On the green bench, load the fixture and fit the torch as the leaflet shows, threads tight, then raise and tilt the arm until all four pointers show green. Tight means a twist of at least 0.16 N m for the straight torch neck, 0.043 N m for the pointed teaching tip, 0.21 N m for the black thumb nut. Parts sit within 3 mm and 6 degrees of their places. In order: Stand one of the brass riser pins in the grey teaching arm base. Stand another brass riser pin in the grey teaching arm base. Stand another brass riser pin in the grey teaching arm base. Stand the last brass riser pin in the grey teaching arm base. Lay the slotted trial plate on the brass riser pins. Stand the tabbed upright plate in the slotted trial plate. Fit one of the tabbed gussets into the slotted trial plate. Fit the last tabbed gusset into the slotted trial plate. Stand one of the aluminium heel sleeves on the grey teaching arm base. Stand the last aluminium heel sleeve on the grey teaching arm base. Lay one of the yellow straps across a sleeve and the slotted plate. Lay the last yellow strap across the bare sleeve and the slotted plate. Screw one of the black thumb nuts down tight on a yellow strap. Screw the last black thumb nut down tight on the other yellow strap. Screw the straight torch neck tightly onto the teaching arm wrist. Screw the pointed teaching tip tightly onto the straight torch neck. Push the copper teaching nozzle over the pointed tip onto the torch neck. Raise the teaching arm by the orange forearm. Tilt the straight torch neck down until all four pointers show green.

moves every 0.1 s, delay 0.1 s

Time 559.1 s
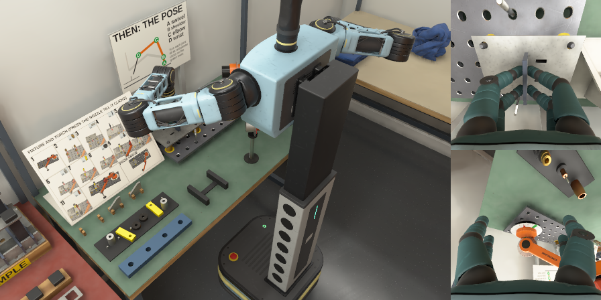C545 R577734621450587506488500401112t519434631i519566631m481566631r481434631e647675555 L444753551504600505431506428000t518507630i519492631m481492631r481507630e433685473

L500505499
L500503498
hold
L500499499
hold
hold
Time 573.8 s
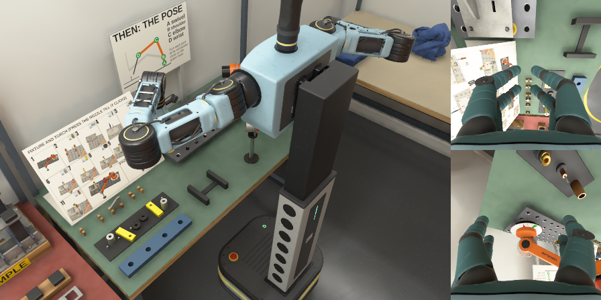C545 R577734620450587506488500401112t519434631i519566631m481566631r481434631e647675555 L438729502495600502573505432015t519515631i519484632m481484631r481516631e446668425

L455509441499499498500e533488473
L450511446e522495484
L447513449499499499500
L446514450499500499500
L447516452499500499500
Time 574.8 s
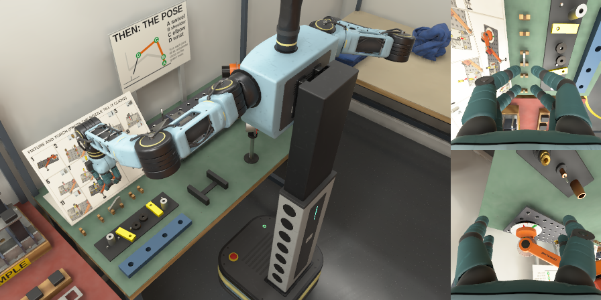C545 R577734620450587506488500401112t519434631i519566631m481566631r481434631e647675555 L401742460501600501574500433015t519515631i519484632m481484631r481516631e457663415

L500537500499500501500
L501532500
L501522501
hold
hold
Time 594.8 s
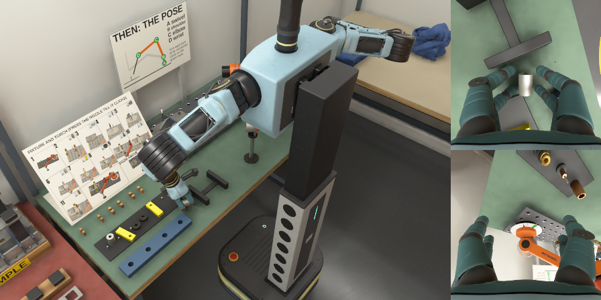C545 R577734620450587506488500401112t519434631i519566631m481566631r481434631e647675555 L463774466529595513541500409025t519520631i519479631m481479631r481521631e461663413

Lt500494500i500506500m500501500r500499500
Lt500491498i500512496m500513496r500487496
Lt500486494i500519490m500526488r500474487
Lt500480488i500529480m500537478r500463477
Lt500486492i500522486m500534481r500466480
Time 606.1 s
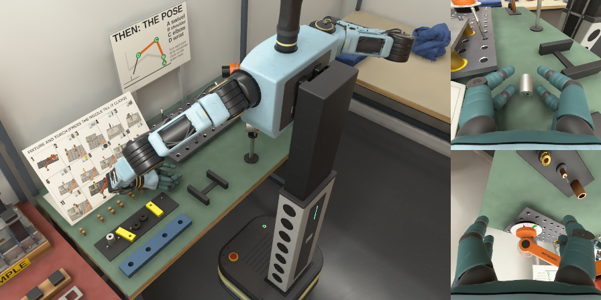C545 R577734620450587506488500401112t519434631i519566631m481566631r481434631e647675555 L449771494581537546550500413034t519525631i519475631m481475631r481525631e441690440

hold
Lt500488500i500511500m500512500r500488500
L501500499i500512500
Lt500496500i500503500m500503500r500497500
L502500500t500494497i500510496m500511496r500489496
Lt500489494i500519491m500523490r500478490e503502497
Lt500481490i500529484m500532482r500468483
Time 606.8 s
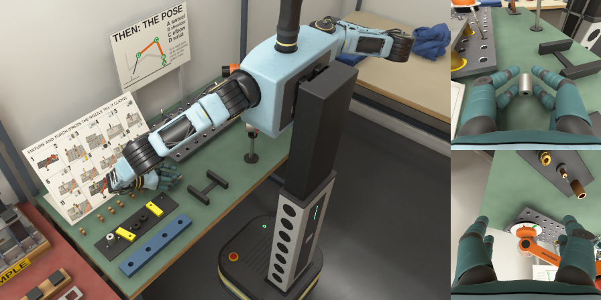C545 R577734620451587506488500401112t519434631i519566631m481566631r481434631e647675555 L449771494581537546550500413017t519516631i519483631m481481632r481518631e441690440

Lt500482490i500527483m500536479r500465479
Lt500488494i500518489m500534480r500466480
Lt500489495i500517490m500533481r500467481
L500500499i500516490
Lm500532481
L500497499t500490495i500515491m500532482r500468482
L500484500r500469483
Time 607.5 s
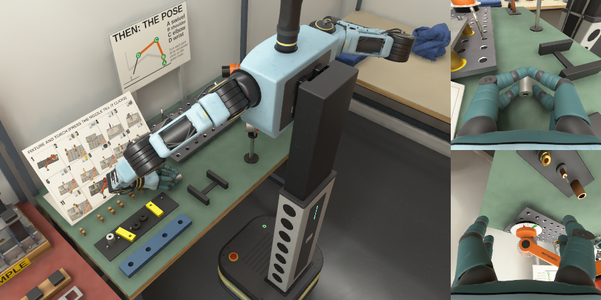C545 R577734620450587506488500401112t519434631i519566631m481566631r481434631e647675555 L450771494581537546550500413000t519507627i519497625m481483631r481517631e442691440

L501467501500500502500m500531483
L506453510499501510500t500491495i500514491
L512446519498502521500r500470483
L518451531497505532500m500530483
L523459539496507540500
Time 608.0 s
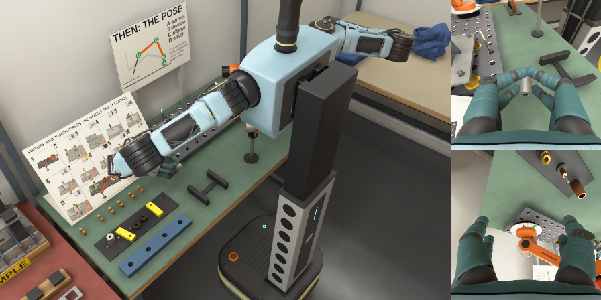C545 R577734620451587506488500401112t519434631i519566631m481566631r481434631e647675555 L452757498575550544548505412000t519507627i519497625m481483631r481517630e444680431

L525467544496510544500
L526472546495511545500m500529484
L526477547494512545500t500488495i500516491m500519490r500481490
L525482547492513544500t500489496i500515492m500518491r500482491
L524488547490514544500t500505503i500494504m500495503r500505503e463532571
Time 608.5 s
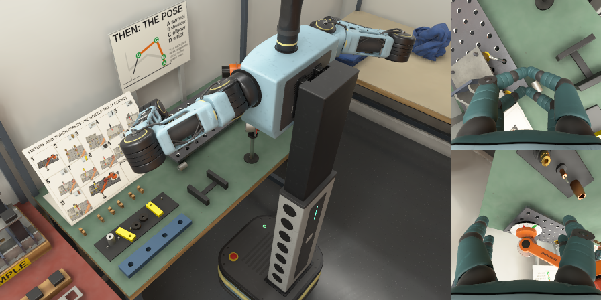C545 R577734620450587506488500401112t519434631i519566631m481566631r481434631e647675555 L462745516535589528523520405000t519507627i519496625m481495626r481505626e446672427

L523492548488514544500t500498500i500505499m500506498r500494498
L523495547487513543500t500506503i500491505m500493504r500507504e472532622
L522498544486512540500e488524628
L518505533488510531500
L513512520491507521500
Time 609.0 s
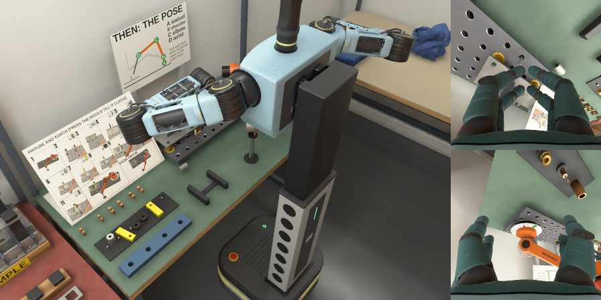C545 R577734621451587506488500401112t519434631i519566631m481566631r481434631e647675555 L471743535481598508494507400006t519512630i519490630m481490630r481511630e433685466

L507512508
L503507501498501505500m500499500
hold
hold
hold
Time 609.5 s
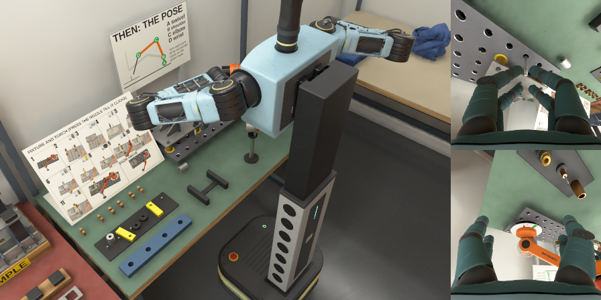C545 R577734620451587506488500401112t519434631i519566631m481566631r481434631e647675555 L473746539467594504489500401010t519513631i519487631m481487631r481512631e435688484

hold
hold
hold
hold
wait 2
L499500498
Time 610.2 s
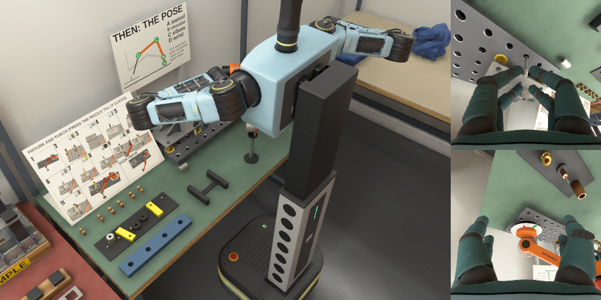C545 R577734621450587506488500401112t519434631i519566631m481566631r481434631e647675555 L473746539467594503489500401010t519513631i519487631m481487631r481512631e435689485

hold
hold
hold
hold
L487497490497509496500t500512500i500488500m500488500r500513500
L473494479494518491500t500519500i500481500m500481500r500520500
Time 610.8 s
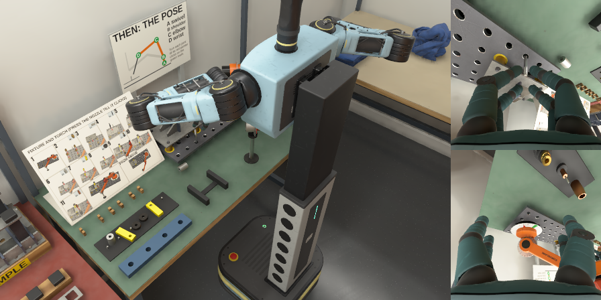C545 R577734621450587506488500401112t519434631i519566631m481566631r481434631e647675555 L472746538467595503489500401010t519513631i519487631m481487631r481513631e435688484

L462498462491529486500r500518500
L461506449491534483500
L471518440493535484500
L484529438495532485500
L494539445496526488500m500499500
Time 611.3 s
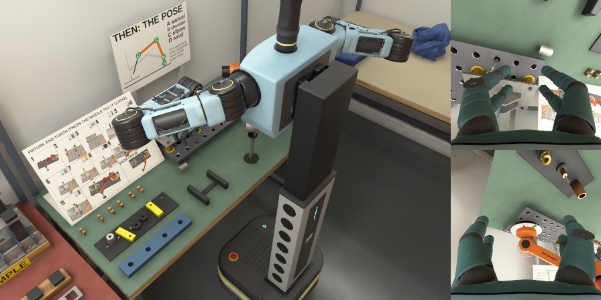C545 R577734620450587506488500401112t519434631i519566631m481566631r481434631e647675555 L459749521489599502448496415047t519532631i519469631m481469631r481532631e433680456

L499544455497520491500
L500546470498512494500
L500544483499507497500
L500540492
L500533497e497509510
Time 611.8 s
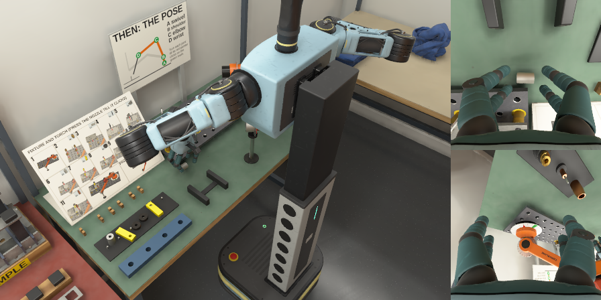C545 R577734620450587506488500401112t519434631i519566631m481566631r481434631e647675555 L459768506500600500429500429048t519532631i519468631m481468631r481532631e439680439

L501521499
hold
hold
L500500499
hold
hold
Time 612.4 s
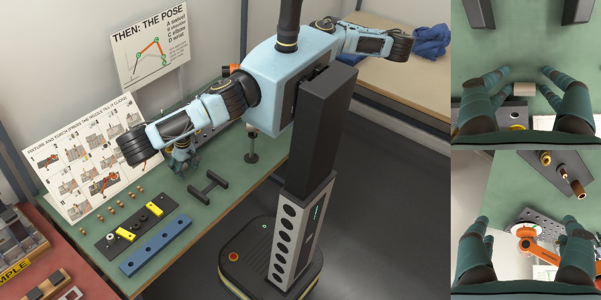C545 R577734620450587506488500401112t519434631i519566631m481566631r481434631e647675555 L459775505500600500429500430048t519532631i519468631m481468631r481532631e438682442

hold
hold
L500500500
L500500501
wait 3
L501500500t500494500i500506500m500506500r500494500
Lt500488500i500512500m500512500r500488500
L502500500i500512500m500512500r500488500
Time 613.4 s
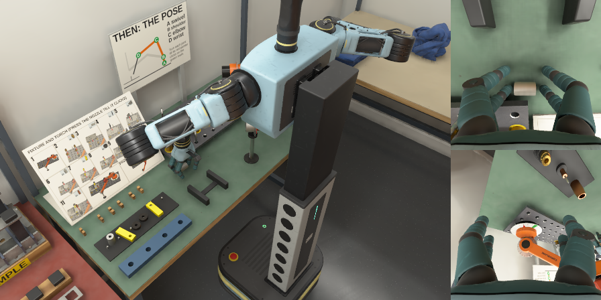C545 R577734621450587506488500401112t519434631i519566631m481566631r481434631e647675555 L459775506500600500429500430046t519531631i519469631m481469631r481531631e438683443

L502499500t500498500i500505499m500505499r500495499
Lt500491497i500516495m500516495r500483495
L501500500t500483493i500527487m500529487r500470487
Lt500476489i500534481m500538480r500462480
Lt500484492i500524485m500536480
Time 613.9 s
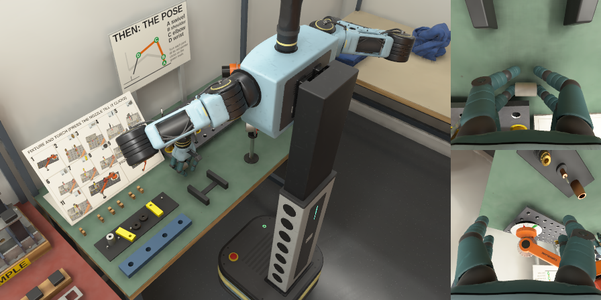C545 R577734621450587506488500401112t519434631i519566631m481566631r481434631e647675555 L459775506500600500429500430010t519515628i519489628m481478631r481522631e438683443

Lt500494497i500509495m500532484r500468484
Lt500497499i500504498m500527487r500473487
Lt500499500i500502500m500524490r500476489
Lt500500501i500501501m500522491r500478491
Lt500501501i500500501m500521492r500479492
Li500499501m500519493r500480493
Lt500501500i500498500m500518493r500482493
Lt500502500i500497501m500516494r500483494
Lt500502501i500496502m500515495r500485495
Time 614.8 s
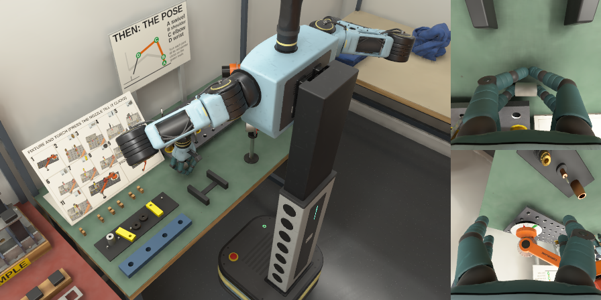C545 R577734621450587506488500401112t519434631i519566631m481566631r481434631e647675555 L459775506500600500429500430000t519511627i519495625m481479631r481522631e438683443

Li500498501m500516494r500484494
L500496497500502500500t500498499i500502499m500520492r500480492
L500490492500506500500i500504498r500479492
L499488484500512500500r500480493
L499491476500519500500i500501500m500520493
L498497471500522500500
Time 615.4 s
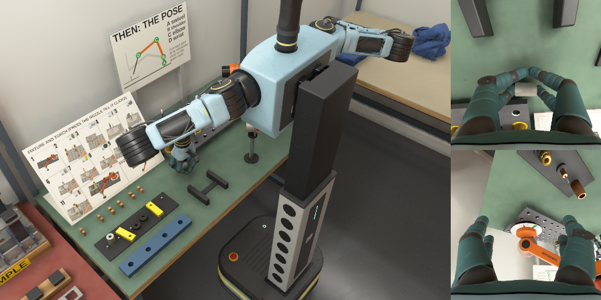C545 R577734621450587506488500401112t519434631i519566631m481566631r481434631e647675555 L459772503500600500423500436000t519511627i519496625m481479630r481522631e439681440

L498501470500523500500r500480492
L499506476500519500500i500501499
L500509485500512500500
L500510493500506500500
hold
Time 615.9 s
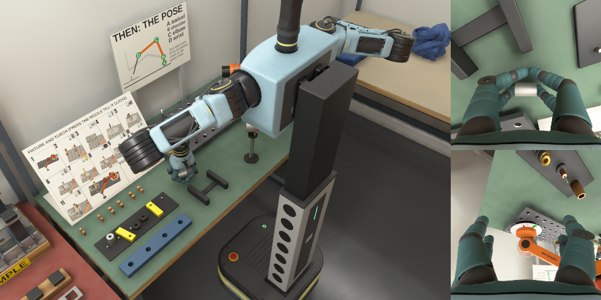C545 R577734620450587506488500401112t519434631i519566631m481566631r481434631e647675555 L458774493500600500409500459000t519511627i519496625m481478631r481521630e443677431

Lm500520492
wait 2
Lt500502501i500498501m500518494r500483494
Lt500509503i500488504m500507498r500493498
Lt500518504i500476506m500494500r500506500
Lt500519503i500474505m500490500r500510500
Li500481503m500489500r500511500
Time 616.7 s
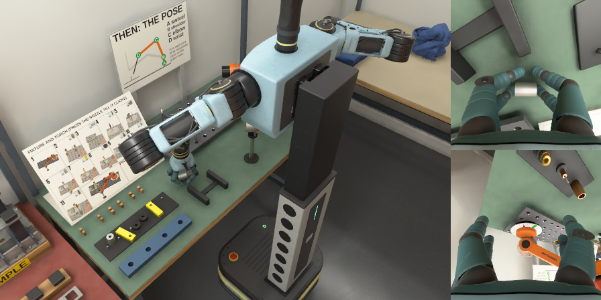C545 R577734620450587506488500401112t519434631i519566631m481566631r481434631e647675555 L458775493500600500408500460015t519519629i519487628m481477631r481523631e443677431

hold
Lm500497500r500503500
hold
hold
L500498499
L500486499
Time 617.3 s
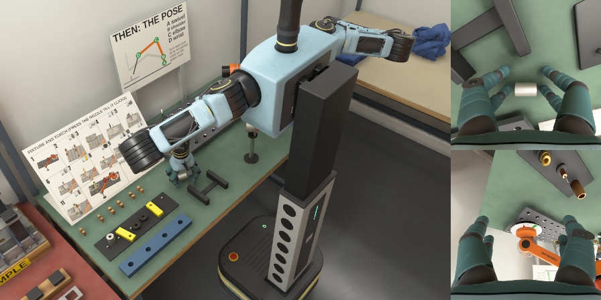C545 R577734620450587506488500401112t519434631i519566631m481566631r481434631e647675555 L458775493500600500408500460047t519532631i519469631m481468631r481532631e443677431

L500473500500498499500
L499469500502490493500
L498473501504481486500
L497482501505472479500
L496489502505468475500
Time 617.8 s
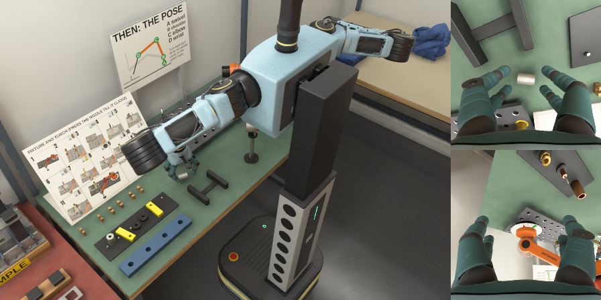C545 R577734620450587506488500401112t519434631i519566631m481566631r481434631e647675555 L458765493509600503415510448047t519532631i519468631m481468631r481532631e446673426

L495495502503466472500
L494497503501465471500
L495498504498466470500
L495499503496468469500
L496501503494470468500
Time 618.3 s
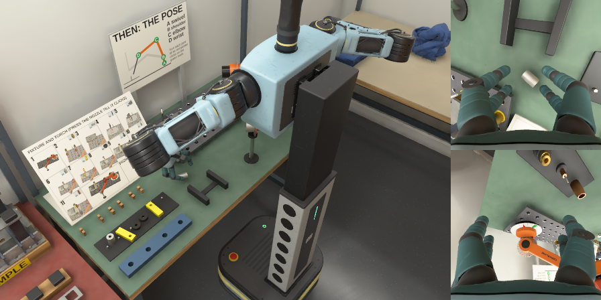C545 R577734620450587506488500401112t519434631i519566631m481566631r481434631e647675555 L457763494543588518460537416047t519532631i519468631m481468631r481532631e449671423

L496502502492471466500
L496503503489473466500
L496503503487475465500
L497504503485477465500e484518527
L498505503485480465500
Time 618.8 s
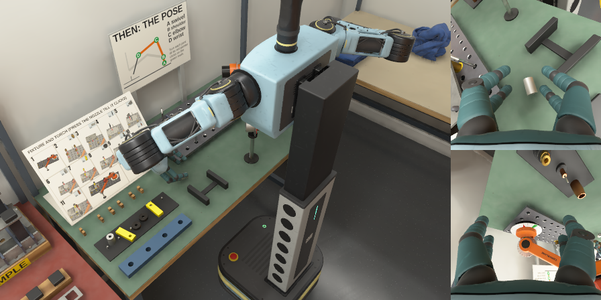C545 R577734620450587506488500401112t519434631i519566631m481566631r481434631e647675555 L456763495572563530515529405047t519532631i519468631m481468631r481532631e444675429

L497505503486484469500
L498504502488488475500
L499502501492493484500
hold
hold
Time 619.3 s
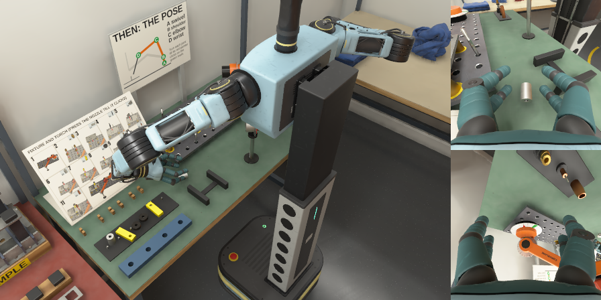C545 R577734620451587506488500401112t519434631i519566631m481566631r481434631e647675555 L455764497585538537540501408047t519532631i519468631m481468631r481532631e439683440

hold
hold
L501500500
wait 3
L501507500t500495500i500505500m500505500r500495500
L501514500
L501519500
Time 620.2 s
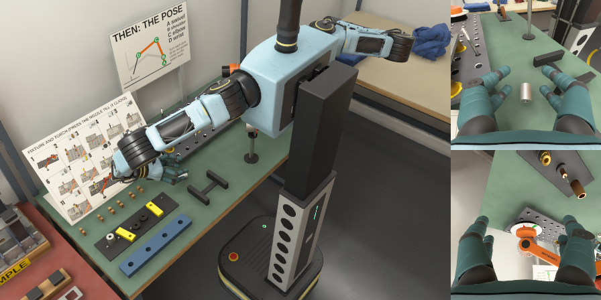C545 R577734620450587506488500401112t519434631i519566631m481566631r481434631e647675555 L456765497585538537540500408046t519531631i519469631m481468631r481532631e439684441

L501518500t500496500i500504500m500504500r500496500e502516507
L501513500i500504500m500504500r500496500
Lt500490498i500516496m500516496r500484496
Lt500497500i500506499m500506499r500494499
Lt500490497i500516495m500516495r500485495
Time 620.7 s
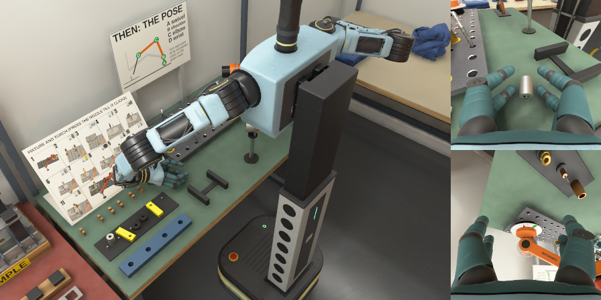C545 R577734620451587506488500401112t519434631i519566631m481566631r481434631e647675555 L456771497585537537540500408031t519524630i519477630m481476630r481524630e440689443

Lt500504501i500493502m500494502r500506502
Lm500492502r500507502
Lm500491503r500509503
Lt500503501m500495501r500505501
Lm500499500r500501500
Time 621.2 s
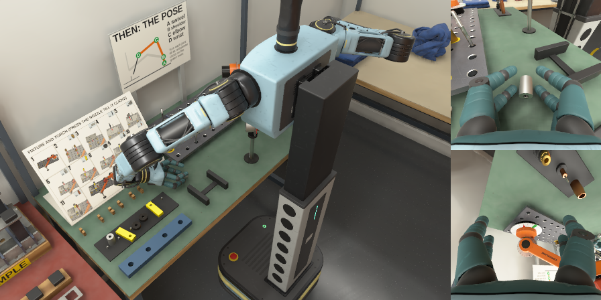C545 R577734620451587506488500401112t519434631i519566631m481566631r481434631e647675555 L456771497585538537540500408030t519523630i519478631m481476631r481524631e440689443

hold
Lm500501500
Lm500501500r500499500
Lt500488500i500512500m500512500r500488500
L500500500500501500500m500512500
Lt500489500m500511500r500489500
Lt500496498i500509497m500510497r500491497e502504499
L501500500500501500500t500490494i500518490m500522489r500478489
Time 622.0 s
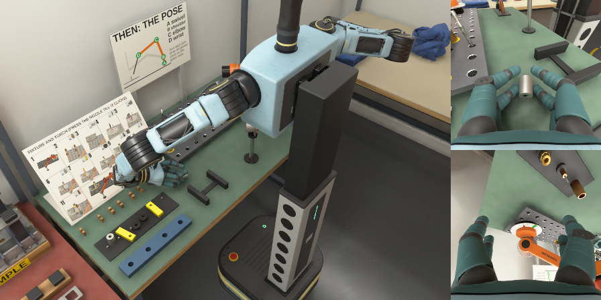C545 R577734620450587506488500401112t519434631i519566631m481566631r481434631e647675555 L456772497585538536539500408012t519514631i519486631m481482632r481519632e440689444

Lt500486491i500524485m500530483r500470483
Lt500489494i500518489m500527485r500473485
Lt500490494i500516490m500532482r500469482
Lt500488493i500519488m500535479r500466479
Lt500487493i500520487m500535478r500465479
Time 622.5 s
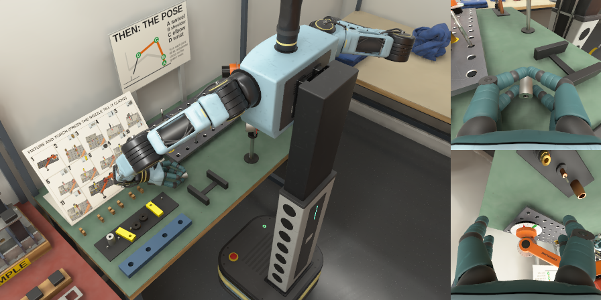C545 R577734620451587506488500401112t519434631i519566631m481566631r481434631e647675555 L456772497586538536538500408000t519507627i519497625m481483631r481517631e440690443

Lm500536478
Lr500465479
hold
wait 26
L500485500
L501470501500500501500
